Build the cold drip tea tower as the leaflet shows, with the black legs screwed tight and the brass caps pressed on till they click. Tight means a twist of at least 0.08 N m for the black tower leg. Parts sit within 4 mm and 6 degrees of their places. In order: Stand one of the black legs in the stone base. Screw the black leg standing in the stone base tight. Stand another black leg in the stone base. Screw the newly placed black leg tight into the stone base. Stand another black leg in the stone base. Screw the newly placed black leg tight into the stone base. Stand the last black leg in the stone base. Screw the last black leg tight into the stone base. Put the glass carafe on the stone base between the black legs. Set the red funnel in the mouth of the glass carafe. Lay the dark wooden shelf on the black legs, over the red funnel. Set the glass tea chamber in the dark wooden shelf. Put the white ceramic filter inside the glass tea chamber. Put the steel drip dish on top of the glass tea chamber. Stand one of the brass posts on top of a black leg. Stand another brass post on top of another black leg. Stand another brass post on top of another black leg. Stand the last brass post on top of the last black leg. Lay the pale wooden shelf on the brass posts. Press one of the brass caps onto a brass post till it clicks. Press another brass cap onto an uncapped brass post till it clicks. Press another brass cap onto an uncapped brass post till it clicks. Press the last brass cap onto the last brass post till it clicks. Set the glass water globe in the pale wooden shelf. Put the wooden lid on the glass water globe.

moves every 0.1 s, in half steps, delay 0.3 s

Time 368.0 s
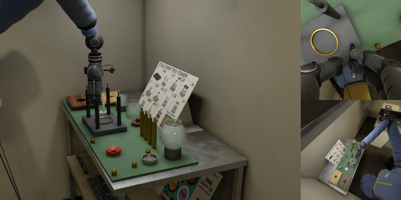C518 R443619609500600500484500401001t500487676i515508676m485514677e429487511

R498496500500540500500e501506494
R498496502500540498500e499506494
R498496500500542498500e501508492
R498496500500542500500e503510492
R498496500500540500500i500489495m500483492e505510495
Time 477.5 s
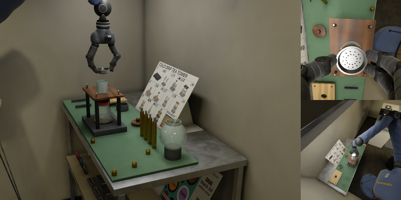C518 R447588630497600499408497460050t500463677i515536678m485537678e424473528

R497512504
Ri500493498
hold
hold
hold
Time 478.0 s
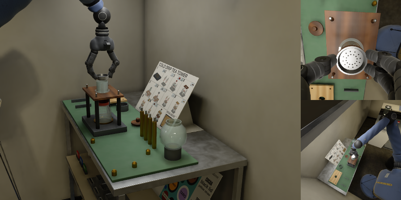C518 R447595631497600499409497460050t500463677i515536678m485537678e426475530

R496498501
R494498501
R494500501
hold
R496500501
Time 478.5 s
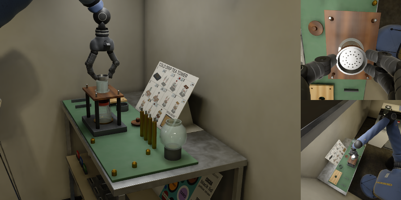C518 R446595631497600499409497460050t500463677i515536678m485536678e426475529

R496502501
hold
R498500502
R498502502
R498502502
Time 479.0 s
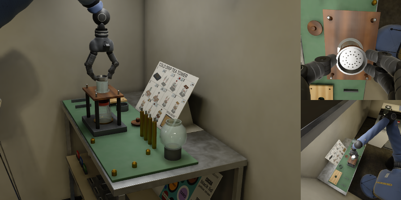C518 R446596631497600499408497460050t500463677i515536678m485536678e427476529

R498500502
R498500502
R498502502
hold
R498500502
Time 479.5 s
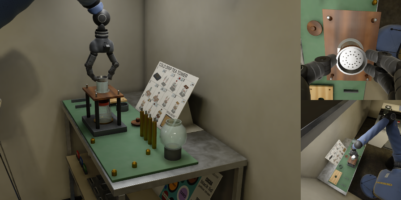C518 R446596631497600499408497460050t500463677i515536678m485536678e427476529

R496500501
R496502501
hold
R498500502
R498500502
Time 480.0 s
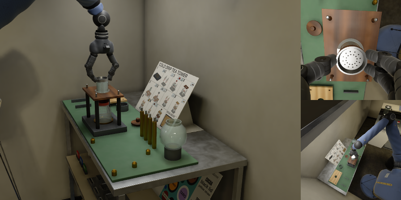C518 R446597631497600499408497460050t500463677i515536678m485536678e428477529

R498502502
hold
R498498502
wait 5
Rt500507499i500494499m500494499
Rt500503500i500498500m500498500
Rt500499500i500501500m500501500
Rt500498500i500502500m500502500
Rt500497500i500503500m500503500
Rt500496500i500504500m500504500
Rt500491500i500509500m500509500
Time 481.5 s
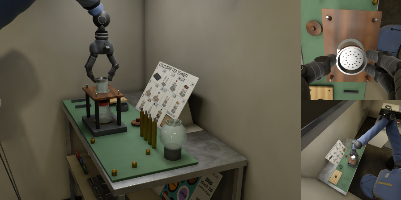C518 R446598631497600499408497460054t500462677i515537678m485538678e428477529

Ri500507500m500507500
hold
hold
hold
hold
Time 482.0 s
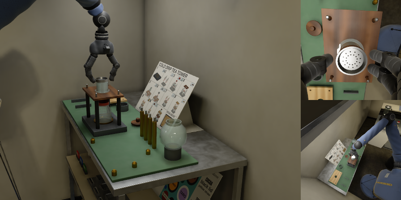C518 R446598631497600499408497460071t500452677i515546678m485546678e428477529

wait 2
R498490502
R498480502
R498470502
R500462500
R512456492
R525456484
R546470472
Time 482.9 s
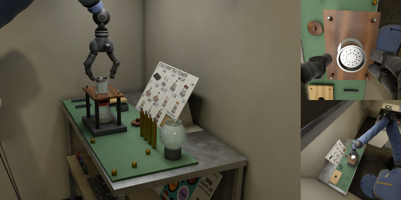C518 R446594631497600499409497460071t500452677i515546678m485546678e426475528

R562486463t500503500i500497501m500497500e495500481
R575496457500500498500i500498500e498504479
R578498453t500503500i500497500m500497500
R578498453t500505500i500495500m500495500
R578498453499500496500t500505500i500491500m500495500
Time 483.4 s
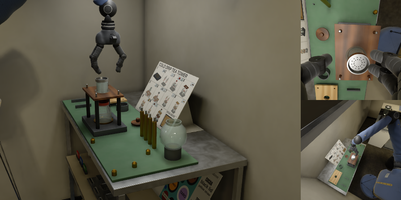C518 R458586624497600500409497460069t500453677i515545678m485545678e423473523

R576500453t500505500i500495500m500495500
R573504455t500509500i500492500m500491500e507512493
R568522460t500507500i500495500m500489500e513520496
R561544465t500509500i500491500e521530496
R545566476501500496500i500495500m500494500e527542495
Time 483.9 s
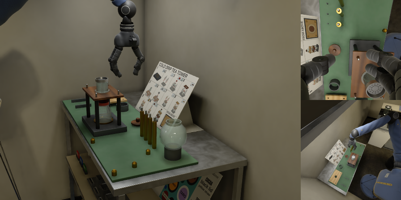C518 R480587611498600500409498460056t500460677i515537678m485539678e424476519

R527578487t500506500i500495500m500495500e530546493
R509584494t500502500i500499500m500498500
R500582500t500505498i500496499m500496499e539562489
R498578502t500502500i500499500m500498500e539574485
R498570500t500505499i500497499m500496499e532564490
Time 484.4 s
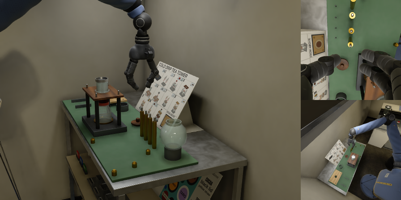C518 R493603603499600500409499460035t500471677i515528678m485527678e431486518

R496558501t500501500i500499500m500499500
R495546503t500499500m500501500
R497538504
R498530502
R498522500
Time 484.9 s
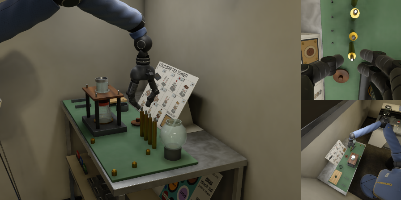C518 R493622603499600500408499460028t500475676i515526677m485524678e438500516

R498514500
hold
R498498502
hold
hold
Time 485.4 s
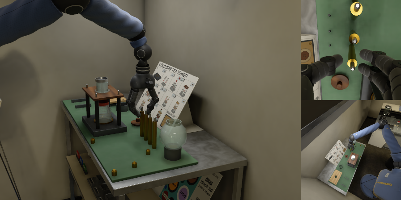C518 R494630603500600500409500460030t500473676i515526678m485525678e440503516

Rt500504500i500496500m500496500
hold
Rt500504500m500495500
Rt500504500i500496500m500495500
Rt500504500m500495500
Rt500504500i500496500m500495500
Rt500504500i500496500m500495500
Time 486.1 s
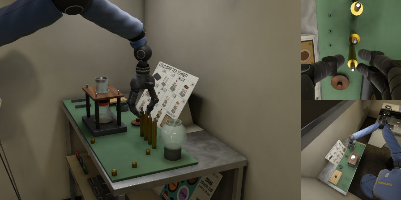C518 R494630603500600500409500460022t500477676i515522678m485521678e440503516

Rt500504500m500495500
Rt500504500i500496500m500495500
Rt500501500i500496500m500499500
Rt500498500m500501500
Rt500503499i500499500m500498499
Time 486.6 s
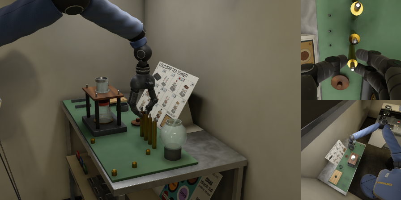C518 R494630603500600500409500460010t500483676i515517678m485514678e440503516

Rt500509497i500497499m500493498
hold
Rt500506498m500496499
Rt500506498i500495498m500496499
Rt500507497i500494497m500495498
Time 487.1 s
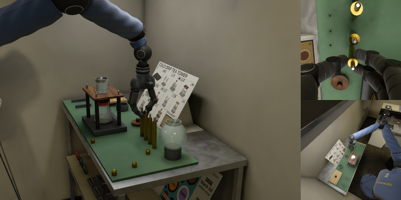C518 R494630603500600500408500460005t500485676i515515678m485511678e440503516

R498494502
R498486502t500509496i500492497m500493497
R498474502
R496464501
R496452501t500509497
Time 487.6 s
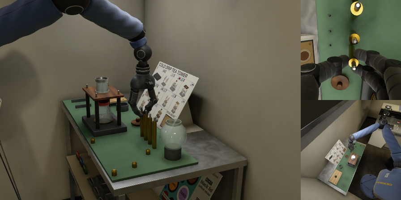C518 R494629603500600500409500460004t500486676i515515677m485511678e440503516

R498440502t500510496i500490497m500494498e487470506
R497426504t500511495i500489496m500493497
R497416504
R498406502t500511495
R500402500e475456512
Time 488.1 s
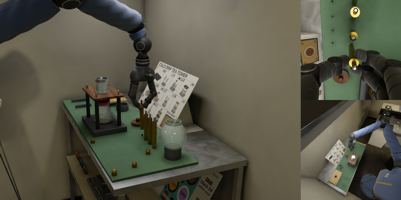C518 R494618603500600501409500460003t500487676i515515678m485509677e436495515

R500402502498500502500e474452518
R495400505e476454520
R490402512e478456522
R480408521e469444535
R468420539498500502500e465438546
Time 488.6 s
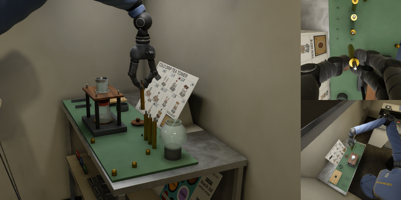C518 R494592603500600500408500460002t500487675i515515678m485509677e428482517

R453440558e477454549
R444464571498500502500e492476543
R441484575e503490541
R439496574e507496540
R437498576500500502500e507498540
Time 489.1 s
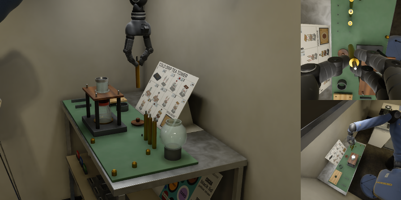C518 R485572613499600499408499460002t500487675i515515678m485509677e421469527

R437496576e507500542
R435496577500500502500i500488495m500494498e495486550
R435496577e484474556
R438496574e488482553
R443498569502500502500t500510496i500487495m500499500e500498545
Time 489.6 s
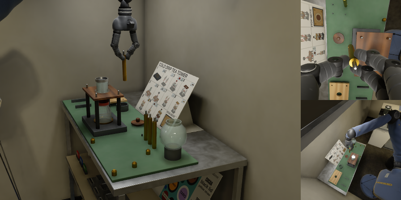C518 R469572633498600498408498460002t500487675i515515678m485509677e420466539

R450500562e507504540
R456506553
R464518540
R475526526
R487528514
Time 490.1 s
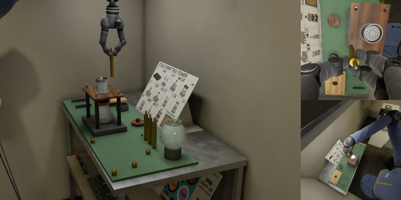C518 R455572652497600498408497460000t500488675i515515678m485506676e418463552

R495526505
R498518502
R498508502
hold
hold
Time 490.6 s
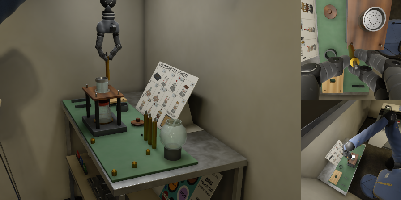C518 R451579656497600498409496460000t500488675i515515678m485506676e422467554

hold
hold
R498500500498500502500i500487494m500501500
R496502499496500501500
R496504499496500501500
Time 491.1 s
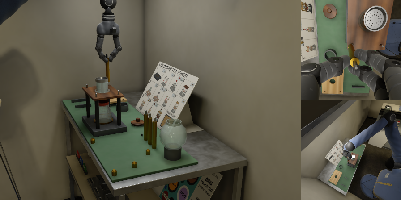C518 R451580657497600498409496460000t500488675i515515678m485506676e422467554

R496504499495500503500
hold
R498504502498500500500
hold
hold
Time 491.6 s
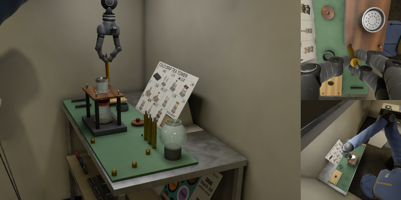C518 R450580656495600495409493460000t500489675i515516678m485506676e422467557

R496498501
R498492502
R498492502496500501500
R498492502493500503500
R497496504493500503500
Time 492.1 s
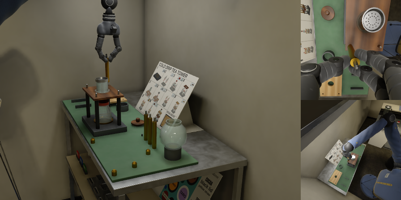C518 R451580656495600495409493460000t500489675i515516678m485506676e422467557

R497496504493500503500t500508497i500485494m500501502
hold
hold
hold
hold
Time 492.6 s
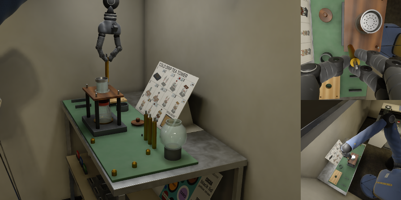C518 R450579656492599490409489461000t500489675i515516678m485506677e420466563

R498498500502500498500
R498498500507500497500
hold
hold
hold
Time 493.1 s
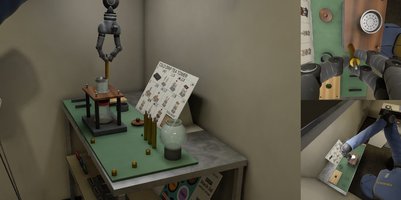C518 R451579656493599492409491460000t500488675i515516678m485506677e421466560

R497500504
R498502502
hold
R496500501
hold
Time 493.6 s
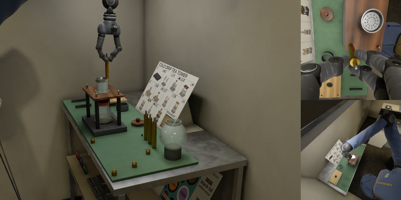C518 R451580656494600493409491460000t500488675i515516678m485506677e421466559

R498502502
R498504502
R498498502
hold
hold
hold
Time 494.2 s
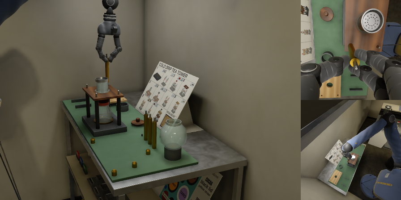C518 R451580656494600493409491460000t500488675i515516678m485506677e422467559

hold
hold
R496494501
R496490501
R498490502
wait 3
